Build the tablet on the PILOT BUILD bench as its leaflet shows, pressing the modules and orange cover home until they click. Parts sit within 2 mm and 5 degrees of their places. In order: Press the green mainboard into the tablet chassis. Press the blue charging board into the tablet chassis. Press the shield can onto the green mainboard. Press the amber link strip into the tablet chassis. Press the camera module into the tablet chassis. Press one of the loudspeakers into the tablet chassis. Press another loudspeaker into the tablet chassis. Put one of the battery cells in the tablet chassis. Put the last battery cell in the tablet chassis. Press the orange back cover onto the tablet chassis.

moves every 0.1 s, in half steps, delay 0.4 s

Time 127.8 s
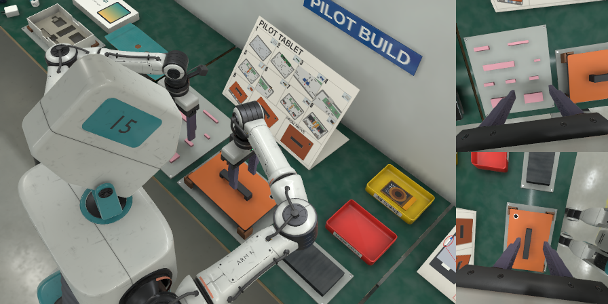C553 R516798442499600502427500432060e539729368 L468811497499600500569500427090e393746501

hold
hold
hold
hold
hold
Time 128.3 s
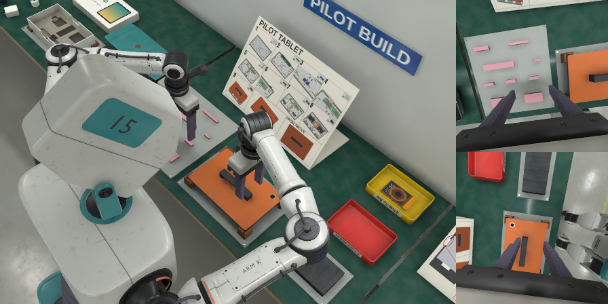C553 R519798437498600501427500432060e541729365 L468811497499600500569500427090e393746501

hold
hold
hold
hold
hold
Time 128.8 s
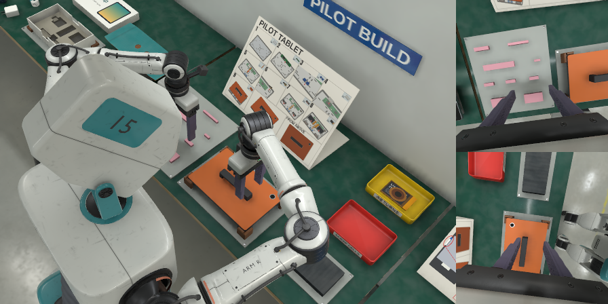C553 R519798437498600501427500432060e541729365 L468811497499600500569500427090e393746501

hold
hold
hold
hold
hold
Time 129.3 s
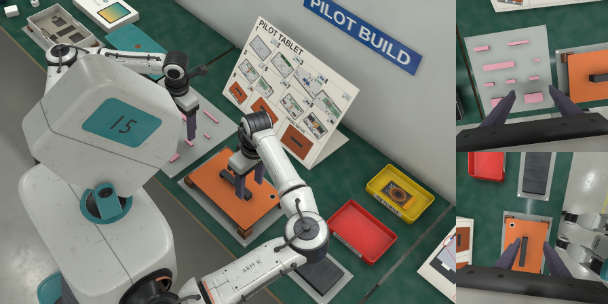C553 R519798437498600501427500432060e541729365 L468811497499600500569500427090e393746501

done
